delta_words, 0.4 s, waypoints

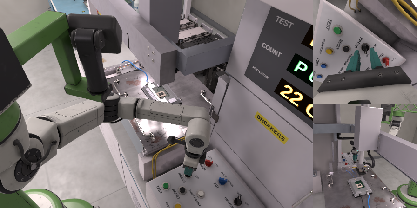R 144 784 412, 0 100 0, 30 0 96, 30. Camera 813, 1 72 70, 100 -2 0

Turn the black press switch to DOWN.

R right 3 down 5 near 2 tipaway 0
